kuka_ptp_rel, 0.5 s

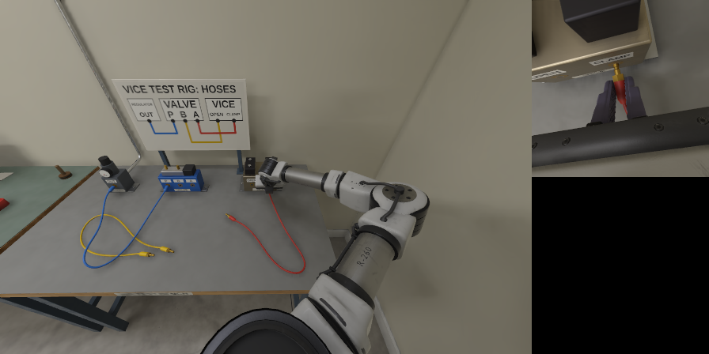R joints 52 98 -104 105 -113 58 -118, 844 -15 57, 50 0 -87, 1 -100 0, 14. Torso joints 642. Base. Head 0 40. Camera 255 0 623, 76 0 -64, 0 -100 0

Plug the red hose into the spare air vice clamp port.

PTP_REL {A1 -1.76, A2 -0.43, A3 -0.03, A4 -3.61, A5 1.22, A6 -0.46, A7 -2.12}
GRIP(0.4)
